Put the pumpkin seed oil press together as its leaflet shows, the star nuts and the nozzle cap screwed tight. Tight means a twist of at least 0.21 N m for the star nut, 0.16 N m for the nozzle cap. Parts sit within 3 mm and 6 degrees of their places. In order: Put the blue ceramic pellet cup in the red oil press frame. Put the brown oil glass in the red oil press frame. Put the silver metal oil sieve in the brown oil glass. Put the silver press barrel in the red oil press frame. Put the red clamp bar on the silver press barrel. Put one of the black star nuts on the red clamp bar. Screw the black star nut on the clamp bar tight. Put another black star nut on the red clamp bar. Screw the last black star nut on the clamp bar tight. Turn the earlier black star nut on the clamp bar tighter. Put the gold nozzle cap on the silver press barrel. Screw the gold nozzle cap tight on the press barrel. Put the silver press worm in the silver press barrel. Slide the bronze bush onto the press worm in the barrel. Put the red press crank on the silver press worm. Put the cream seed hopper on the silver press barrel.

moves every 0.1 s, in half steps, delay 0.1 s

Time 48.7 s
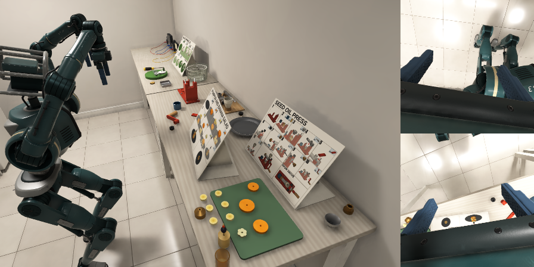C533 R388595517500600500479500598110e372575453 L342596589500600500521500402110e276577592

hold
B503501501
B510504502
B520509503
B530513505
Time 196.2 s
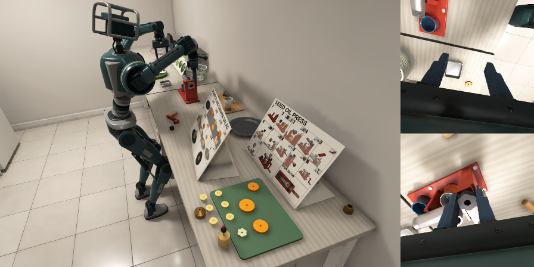C533 R482652658500600500505500400028e478577585 L426624687500600500405500469062e368586732

R498502501500576500500
R498502501500576500500
R498502501500574500500
R498502501500574500500
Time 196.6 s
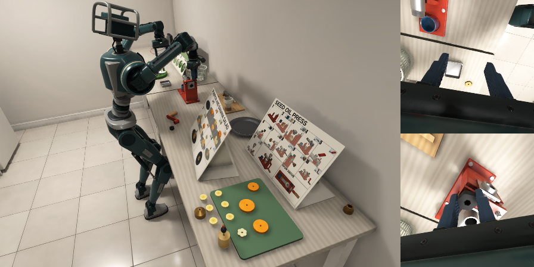C533 R482652658500600500456500410028e475573587 L426624687500600500405500469062e368586732

R498502501500576500500
R498502501500572500500
R498502501500558500500
R498502501500542500500
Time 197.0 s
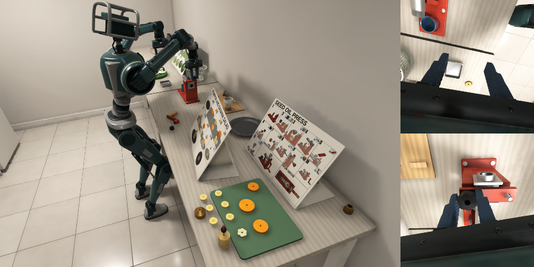C533 R483652658500600500411500455028e472570588 L426624687500600500405500469062e368586732

R498502501500524500500
hold
hold
R500502503500498500514
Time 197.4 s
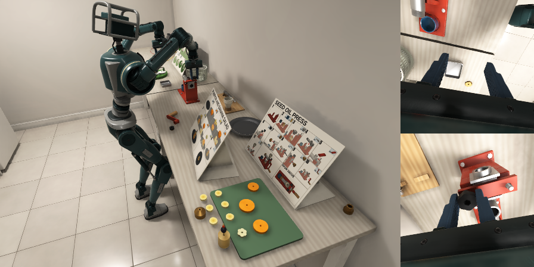C533 R483652658500600500403500474028e471569589 L426624687500600500405500469062e368586732

R500502503500498500513
hold
R500500500
hold
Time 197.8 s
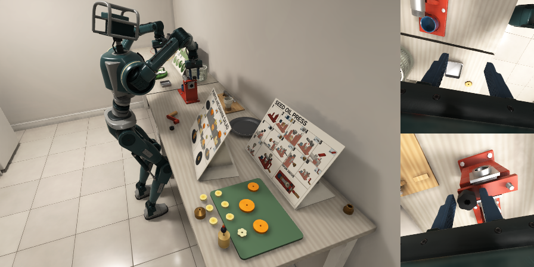C533 R483653658500600500404500473041e471569589 L426624687500600500405500469062e368586732

hold
R500500500500480500500
R502500499500456500500
R502500499500430500500
R500500500501412502500
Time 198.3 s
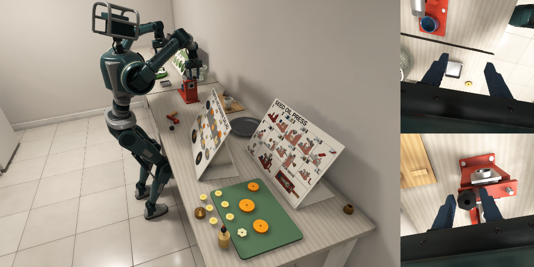C533 R482653658500600499409500458041e472570589 L426624687500600500405500469062e368586732

R500500500500404500500
R501500502500402500500
R498500501500402500500e512518493
R500500500500404500500
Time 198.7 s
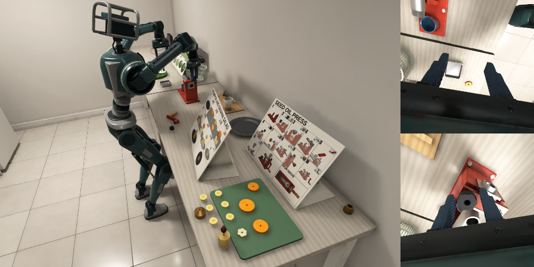C533 R482653658500600500459500409041e476575586 L426624687500600500405500469062e368586732

R500500500500404500500
R501498502500404500500
R498500501500404500500
R498500501500404500500
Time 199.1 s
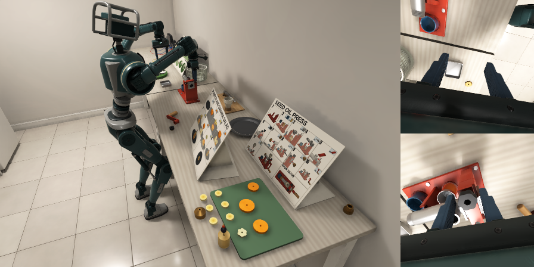C533 R482652658500600500532499405041e479579585 L426624687500600500405500469062e368586732

R500500500500402500500e509514496
R500500500501402502500
R500500500500404500500
R500500500500404500500
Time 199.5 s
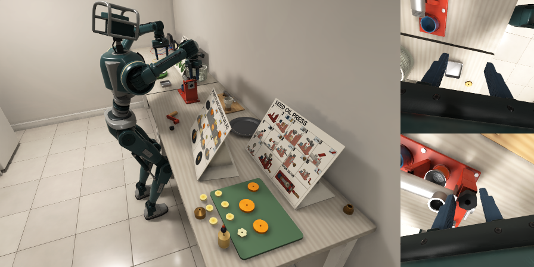C533 R482652657500600500588500452041e481583584 L426624687500600500405500469062e368586732

R500500500500402500500
R500500500500402500500
R500500500500404500500e503510498
R500500500500404500500
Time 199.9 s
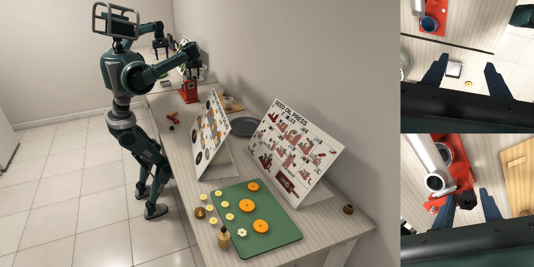C533 R482652657500600500597500524041e483587583 L426624687500600500405500469062e368586732

R500500500500404500500
R499500498500402500500
R499500498500404500500
R498500501500404500500
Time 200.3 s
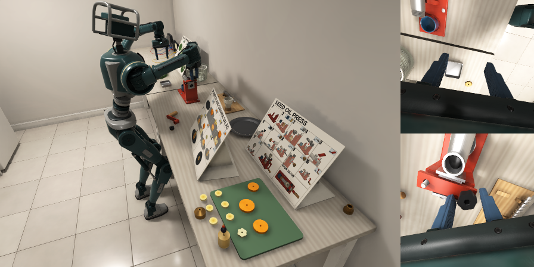C533 R482652657500600500562500578041e484590583 L426624687500600500405500469062e368586732

R500500500500404500500e501508502
R500500500498402501500
R500500500500402500500
R500500500500406500500
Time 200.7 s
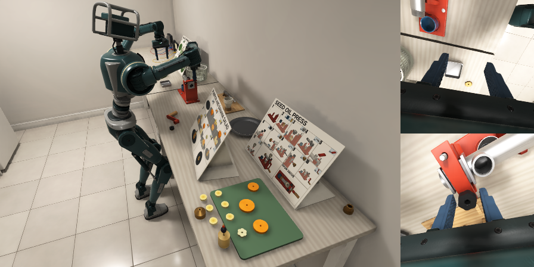C533 R483652657500600500483500599041e485593582 L426624687500600500405500469062e368587732

R500500500500424500500
R498502501500446500500
R500500500500470500500
hold
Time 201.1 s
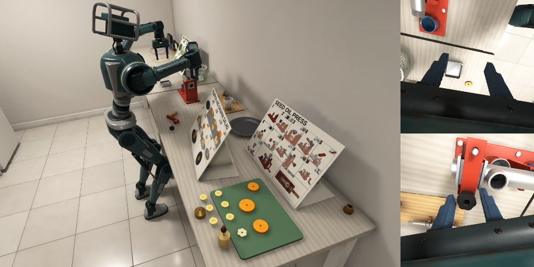C533 R483652658500600500435500576041e486596582 L426624687500600500405500469062e368587732

hold
hold
R500500500500500500496
hold
R500500500500500500496
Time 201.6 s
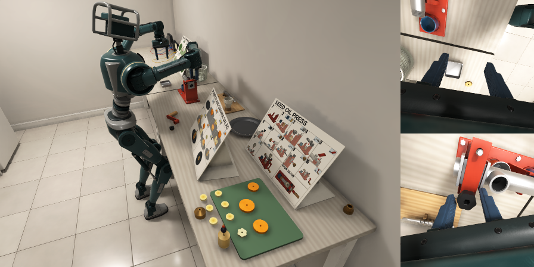C533 R483652658500600500428500570040e486596582 L426624687500600500405500469062e368587732

hold
R500500500500502500496
hold
R498500501500500500496
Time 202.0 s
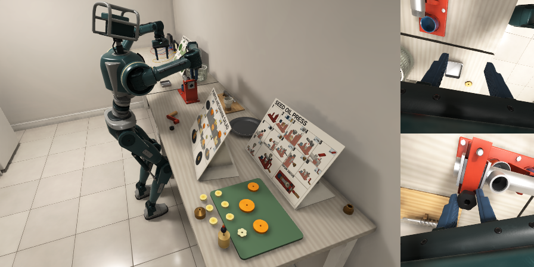C533 R483652658500600500429500570029e486596582 L426624687500600500405500469062e368587732

hold
R498500501500500500496
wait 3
R498500501500516500500
R499500498500534500500e497490500
R497500500500554500500
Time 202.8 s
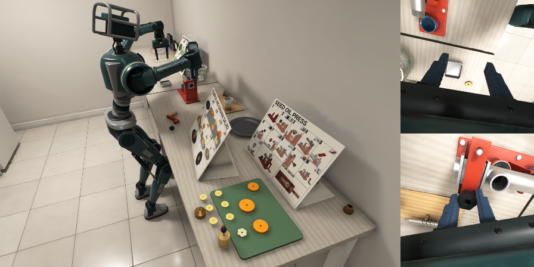C533 R483652657500600500432500574028e486596582 L426624687500600500405500469062e368587732

R498500501500568500500
R498500501500574500500
R498500501500576500500
R498500501500576500500
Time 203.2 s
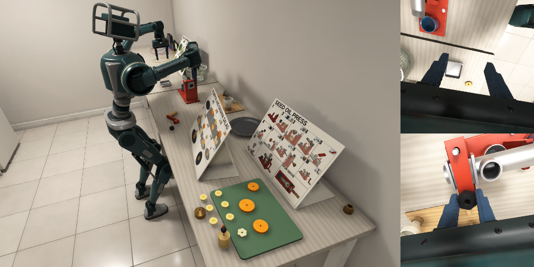C533 R483652657500600500474500597028e485594582 L426624687500600500405500469062e368587732

R498502501500574500500
R498502501500574500500e497484502
R498500501500576500500
R498502501500576500500
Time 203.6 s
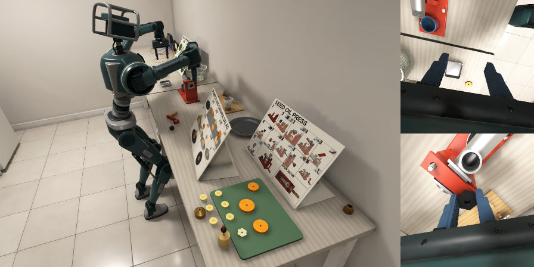C533 R483652657500600500531500595028e485591583 L426624687500600500405500469062e368587732

R498502501500576500500
R498502501500576500500
R498502501500574500500
R498502501500574500500
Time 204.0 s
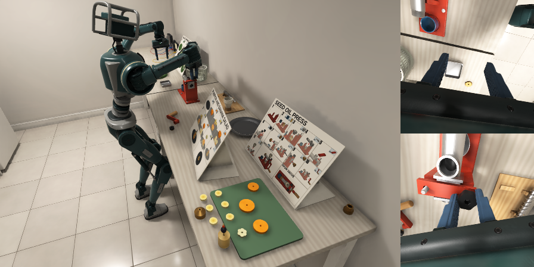C533 R482652657500600500574500567028e484589583 L426624687500600500405500469062e368586732

R498502501500576500500e492484503
R498502501500576500500
R498502501500572500500
R498500501500558500500
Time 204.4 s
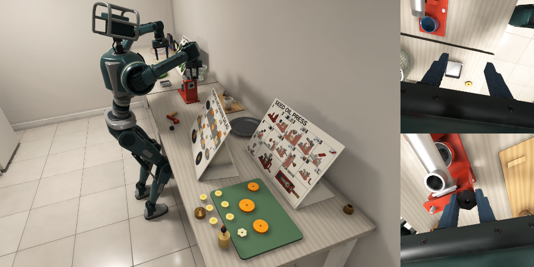C533 R482652657500600500600500508028e483586583 L426624687500600500405500469062e368587732

R498500501500542500500
R498500501500524500500
hold
hold
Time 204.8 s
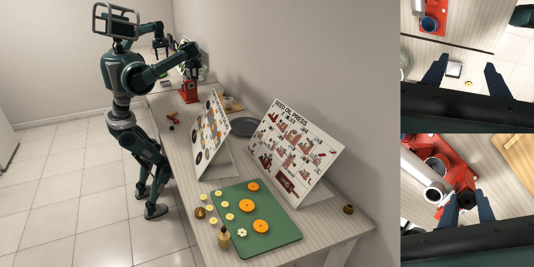C533 R482652657500600500597500475028e482585584 L426624687500600500405500469062e368587732

R498500501500514500500
R498500501500534500500
R498500501500552500500
R498500501500568500500e492484503
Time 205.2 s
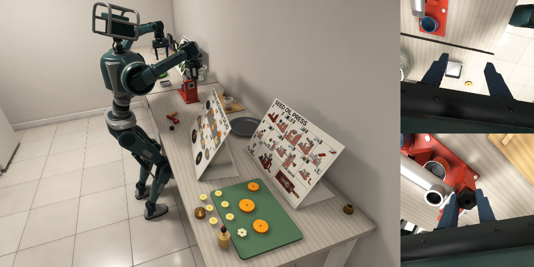C533 R482652657500600500594500466028e482584584 L426624687500600500405500469062e368587732

R498500501500574500500
R498500501500574500500
R498500501500576500500
R500502503500576500500
